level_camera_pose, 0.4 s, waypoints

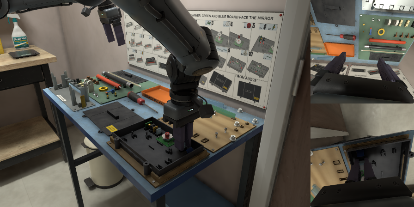R 62 357 524, 0 100 0, -78 0 -62, 15. L -164 150 956, 16 98 10, -53 0 85, 94. Base. Camera 385, -1 41 91, 100 3 0
R515589381500600500422500438015 L459537489516598510447500585094 B500500500

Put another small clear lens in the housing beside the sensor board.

R515589381500600500422500438030
